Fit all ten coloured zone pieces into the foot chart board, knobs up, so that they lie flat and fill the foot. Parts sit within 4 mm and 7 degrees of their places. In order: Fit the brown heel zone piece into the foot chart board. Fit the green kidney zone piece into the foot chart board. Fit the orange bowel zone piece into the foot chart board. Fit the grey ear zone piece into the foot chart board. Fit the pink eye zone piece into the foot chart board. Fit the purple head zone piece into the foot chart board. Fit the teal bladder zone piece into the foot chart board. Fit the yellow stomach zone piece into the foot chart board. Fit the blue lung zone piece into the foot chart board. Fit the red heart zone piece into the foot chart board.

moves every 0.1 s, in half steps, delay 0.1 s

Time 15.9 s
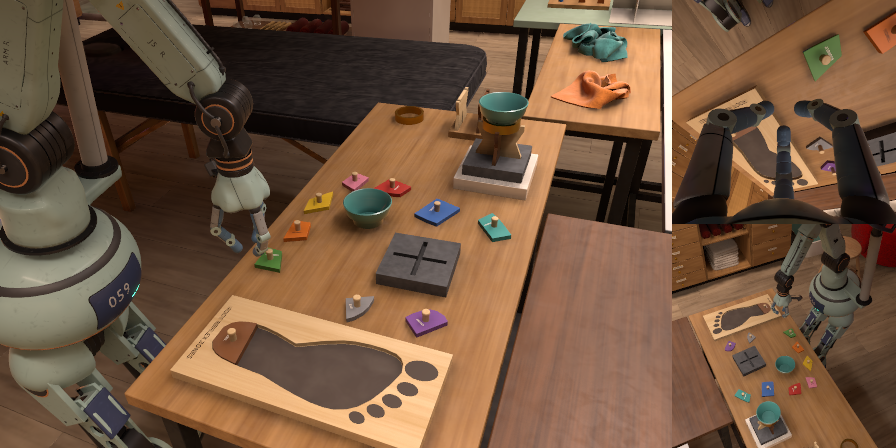C535 R450650458500600499598500521028t500478647i519511647m480511646e396520466

R513518565503482500500
R512532555502482499500
R509542542502484499500
R505544525503490500500
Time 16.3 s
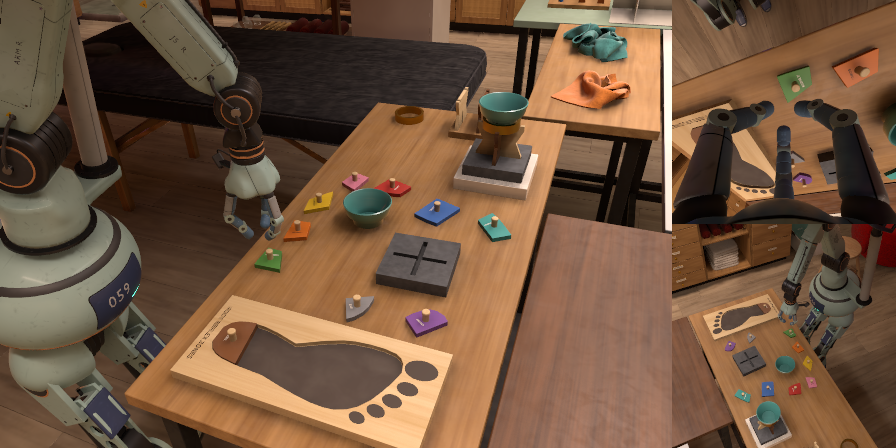C535 R453655471500600499594500534028t500478647i519511647m480511646e402523469

R502538512500494500500
R501526504
R500518503
R498518501
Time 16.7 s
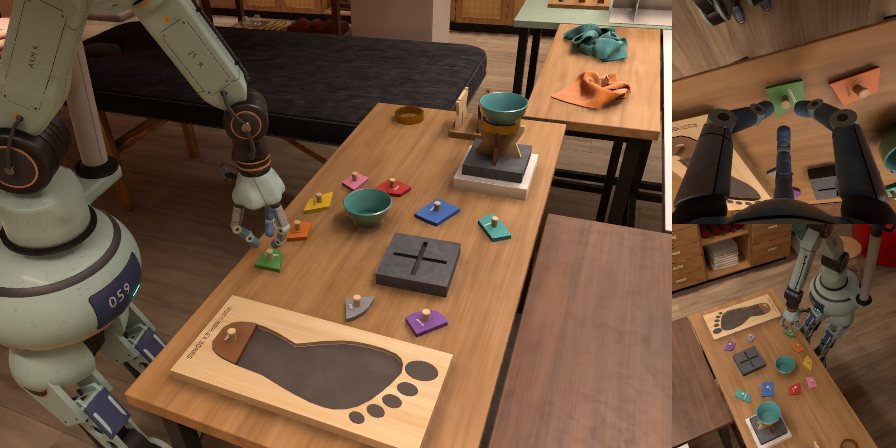C535 R454662474500600499593500537028t500478647i519511647m480511646e408526470

R498522501
R500522500
R501520502
R500520500
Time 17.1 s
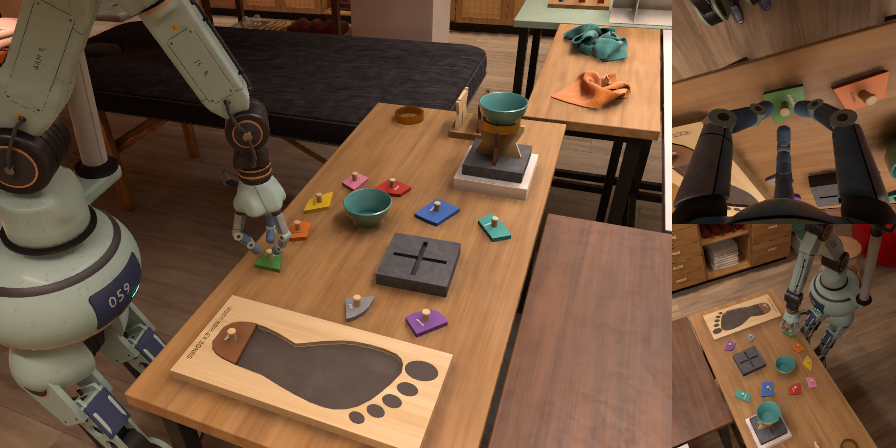C535 R453667474500600499593500537028t500478647i519511647m480511646e411528470

R500516500
R500512500
hold
R500502500
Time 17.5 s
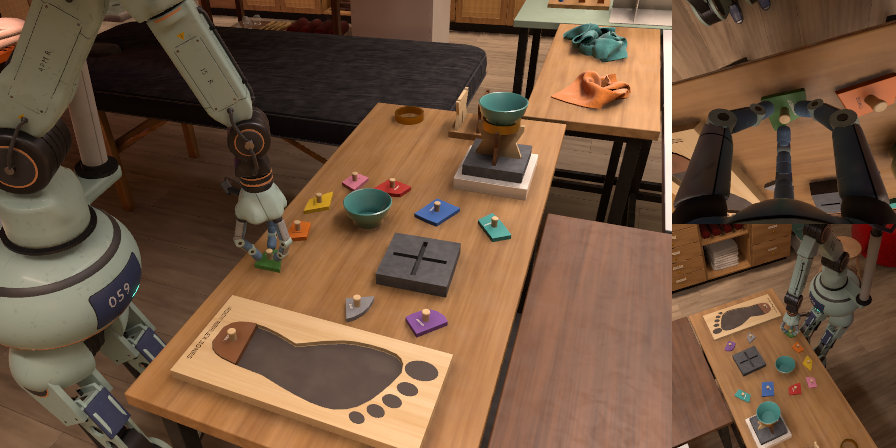C535 R453670474500600499593500537028t500478647i519511647m480511646e414530470

hold
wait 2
Rt500505500i496497500m503498501
hold
Rt500506500i496497500m504498500
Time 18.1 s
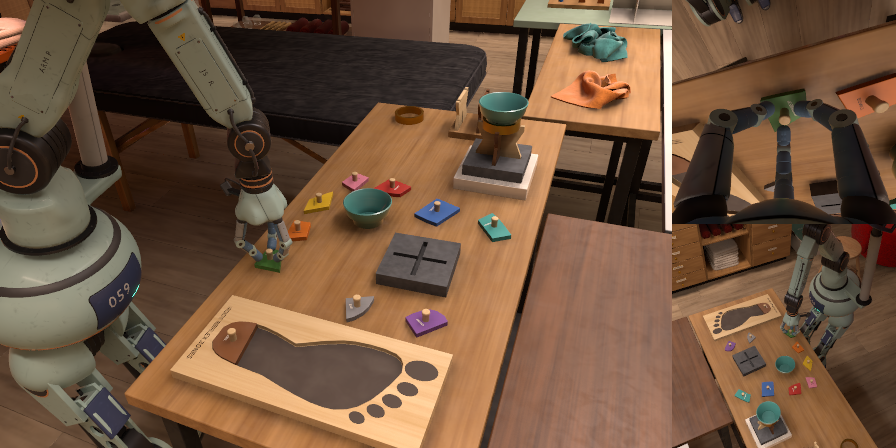C535 R453670474500600499593500537023t500482647i517509647m482510647e414530470

Rt500505500i495497500m505497500
Rt500505500i495498500m505497500
Rt500505500i495498500m505498500
Rt500505500i495497500m505497500
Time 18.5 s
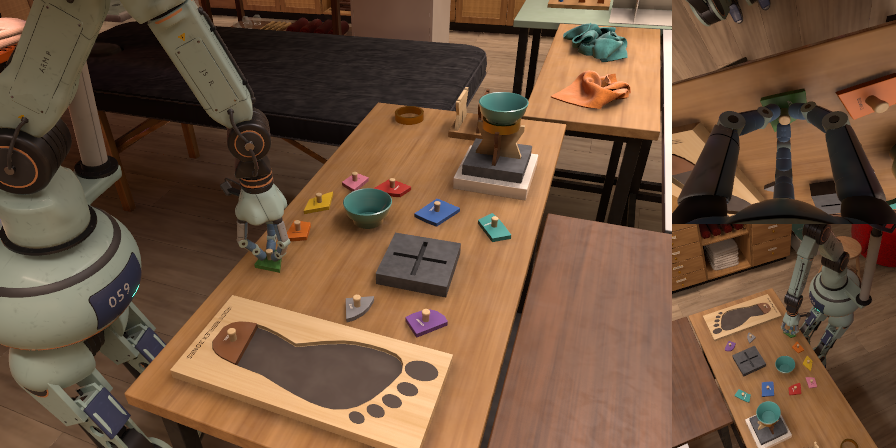C535 R453670474500600499593500537012t500487647i512507647m487507647e414530470

Ri497498500m506497500
Rt500506497i492495496m508495496
Rt500511493i485491490m515491490
Rt500516490i479488484m521488484
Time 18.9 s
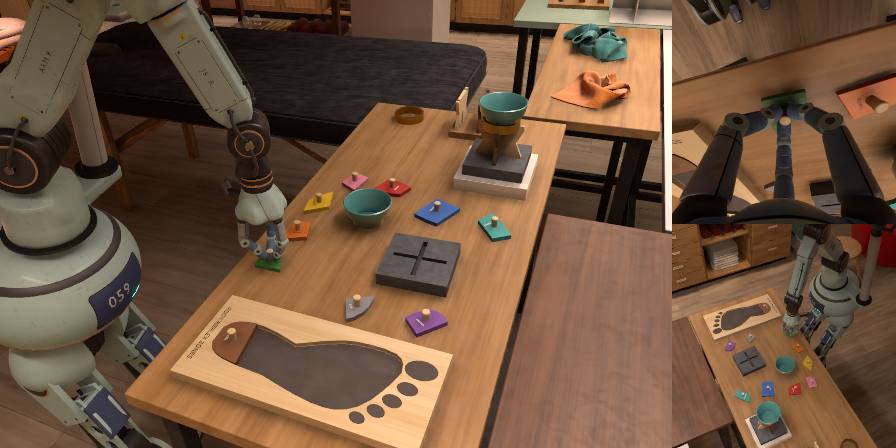C535 R453670474500600499593500537007t500490647i510506647m489506647e414530470

Rm520489486
Rt500514492i481490487
Rm519490487
hold
hold
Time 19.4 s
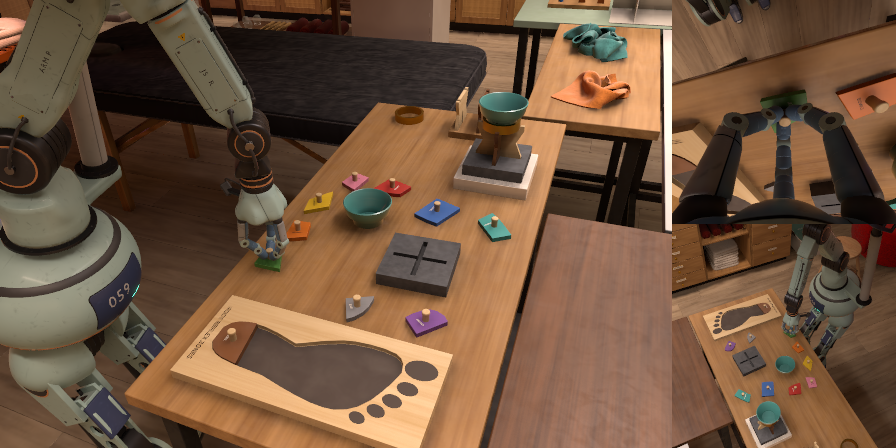C535 R453670474500600499593500537006t500490646i510505646m489505646e414530470

R500496500
R501490502
R500476500
R499464498501498502500
R499454498503490500500
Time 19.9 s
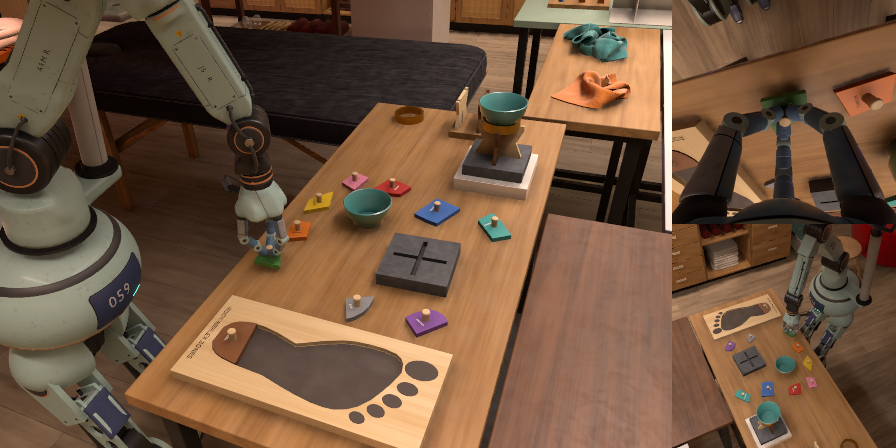C535 R453666474500600500593500537006t500490646i510505646m489505646e410527470

R502448496502482499500
R504446483500476500500
R504452468500474500500
R508468454500472500500
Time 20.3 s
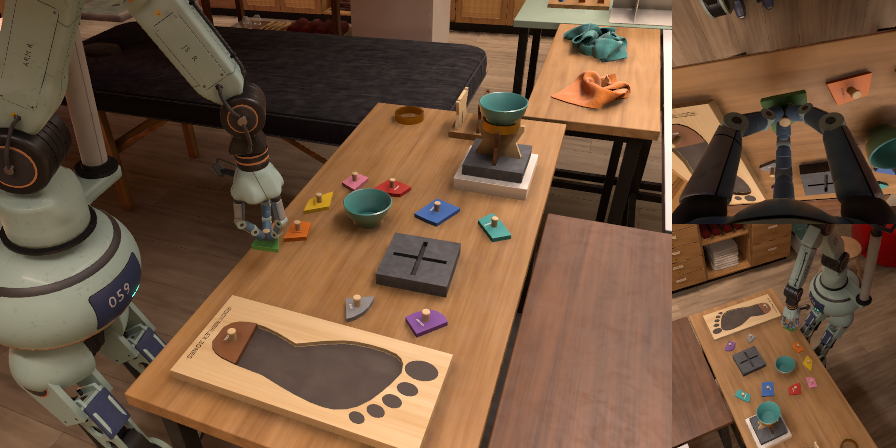C535 R454655472501600501586499550006t500490646i510505646m489505646e401522468

R511482444500470500500
R512492440500472500500
R511496438500472500500
R510498437500470500500
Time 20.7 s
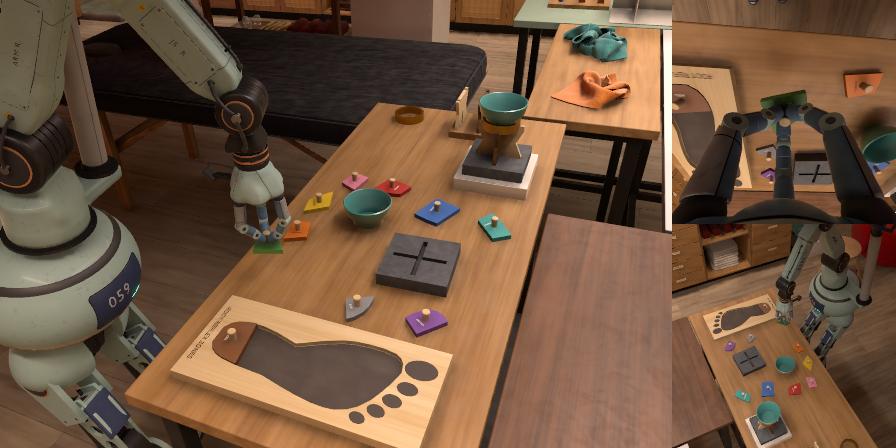C535 R456651460501600501574499568006t500490646i510505646m489505646e400522464

R509500440499472498500
R511500441499472498500
R511500441499472498500
R512500440499470498500
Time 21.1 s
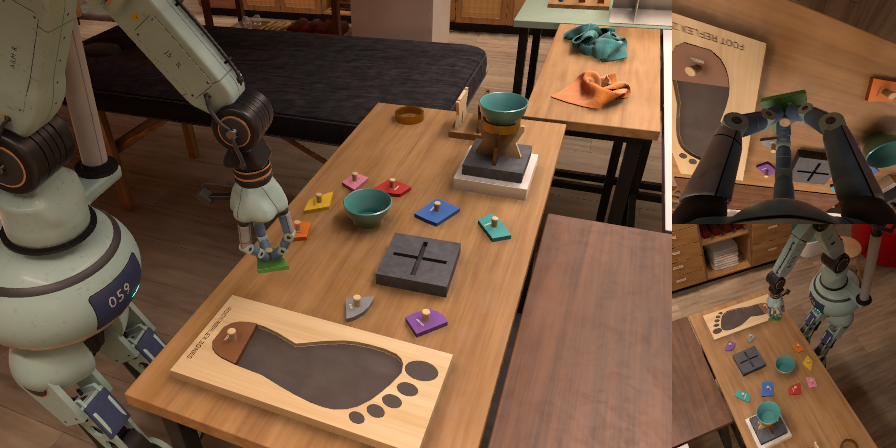C535 R458651446501600502557498582006t500490646i510505646m489505646e402524459

R512500440499470498500
R509500440500472500500
R508500438500472500500
R509500440499472498500
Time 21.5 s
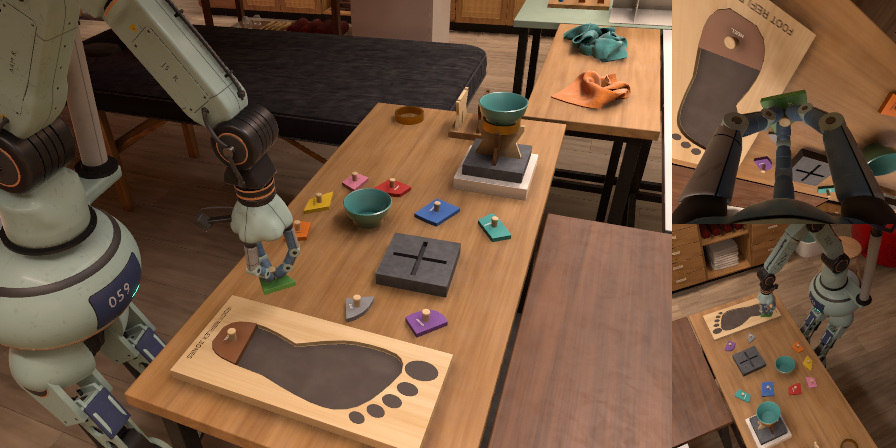C535 R461651433501600503538497593006t500490646i510505646m489505646e405526454

R511500441499472498500
R511502441499470498500
R508502441499470498500
R508502438499472498500
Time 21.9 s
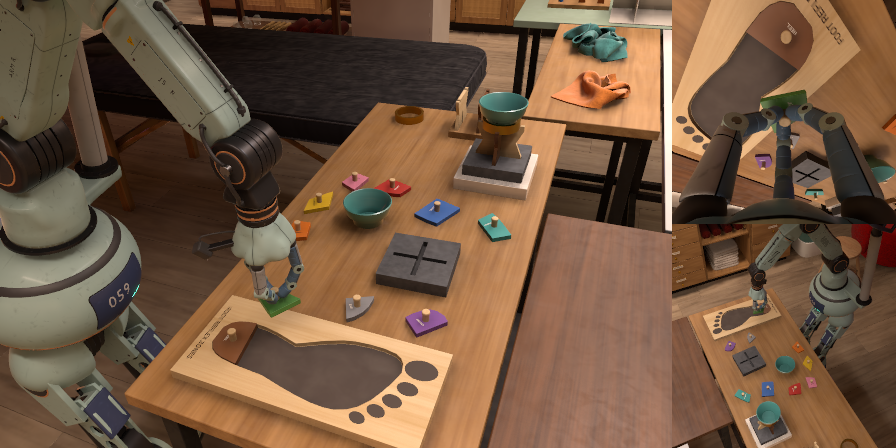C535 R463652420501600503517497599006t500490646i510505646m489505646e407529448

R508504438499472498500m520490486
R511510441499472498500
R511518444499472498500
R510530453499474498500
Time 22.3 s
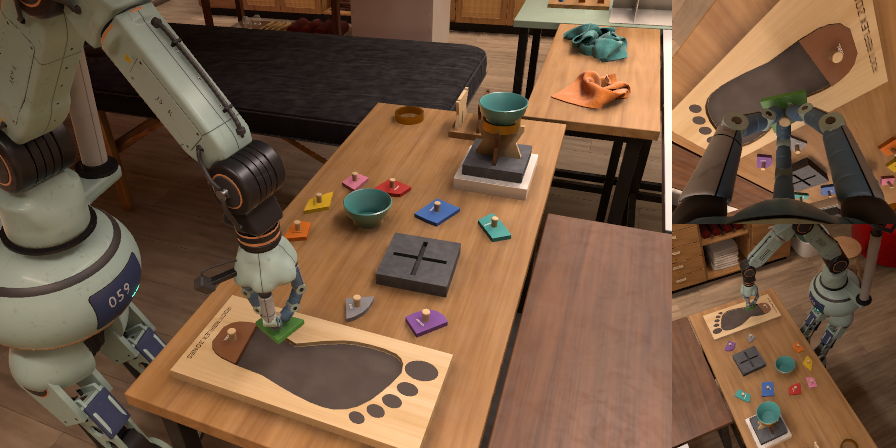C535 R465653407502600503495497600006t500491646i510505646m490506646e410534441

R509540464499480498500
R506540476500488500500
R503538487
R500526497
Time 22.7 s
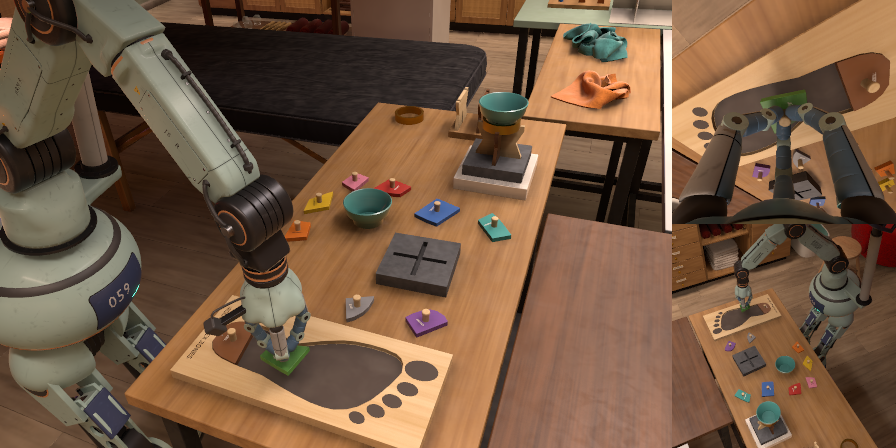C535 R467661400501600504482497598006t500491646i510505646m490506646e415540436

R498514501
R498506501
R500502500499500498500
hold
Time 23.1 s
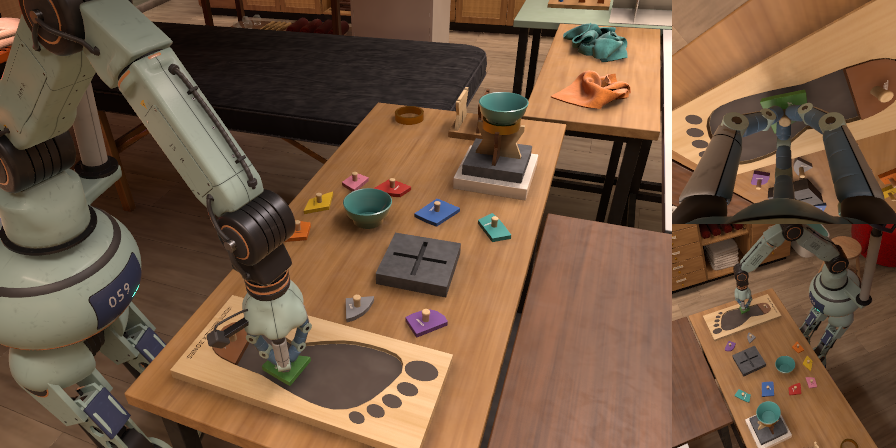C535 R467664400502600503482497598006t500491646i510505646m490506646e415541435

Ri480491487
hold
R502502499498502501500
R502504499496502501500
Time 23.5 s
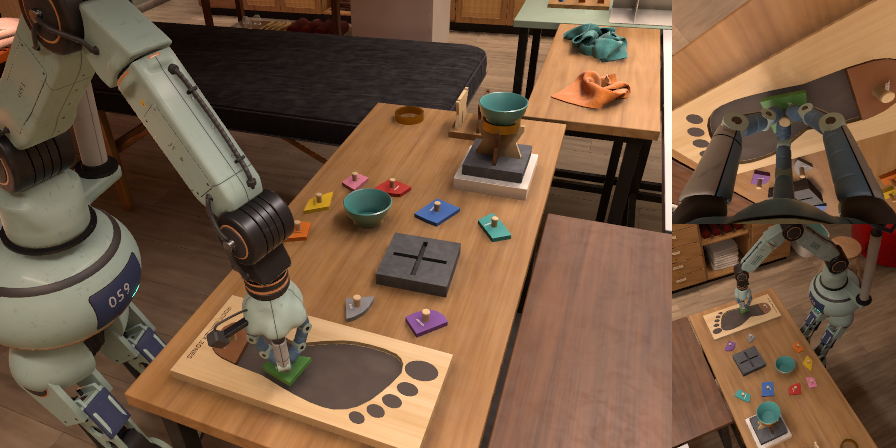C535 R467664400502600503482498598006t500491646i509506646m489506646e415541436

R500508500
R500508500
R499508498
R497508497
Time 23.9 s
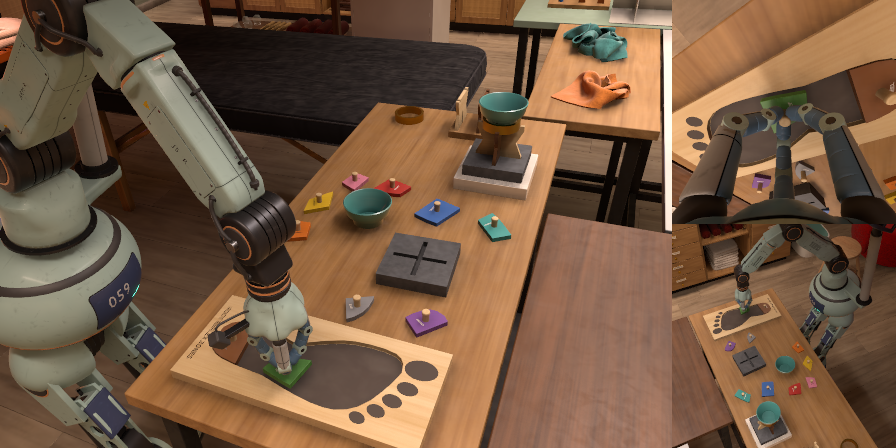C535 R467666400502600501483499599006t500491646i509506646m489506646e416542435

R497506497
R499504498498502501500
hold
R502502499500500500500
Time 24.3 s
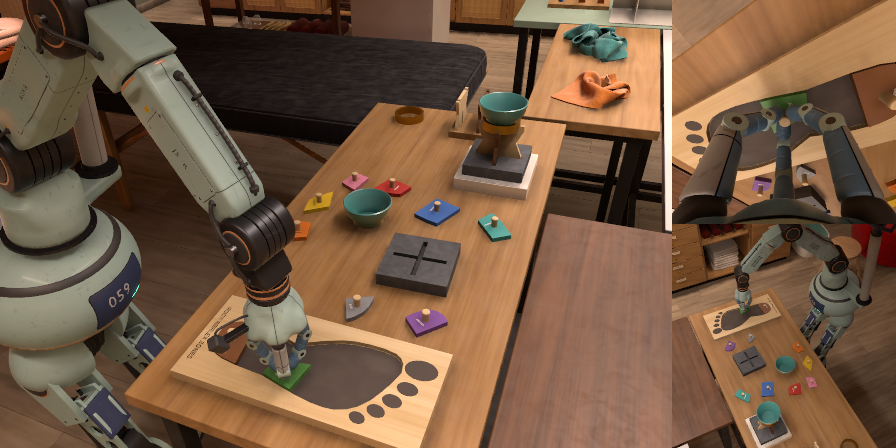C535 R466667399501600500484500599006t500491646i509506646m489506646e417542435

hold
hold
hold
Rt500507496i490495494m511495494
Rt500499500i499500500m501500500
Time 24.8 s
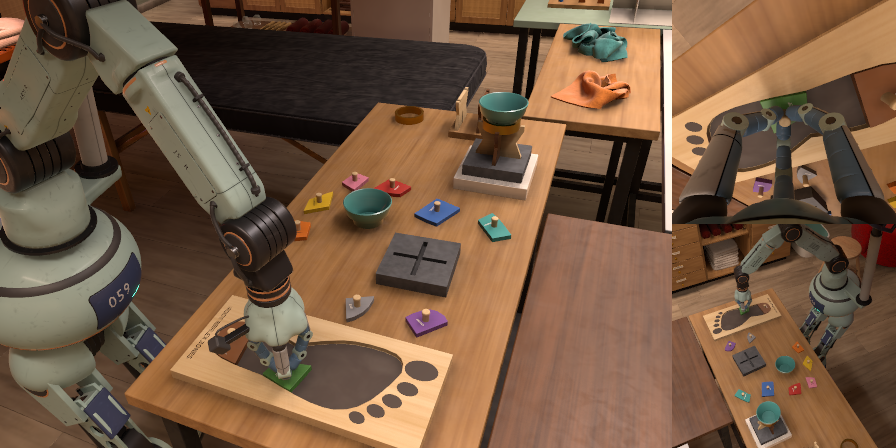C535 R467667399501600501484500599006t500491646i509506646m489506646e417542435

Rt500498500i502501500m498501500
Rt500496500i503502500m497502500
Rt500490500i508505499m492505499
Rt500489500i509505499m491505499
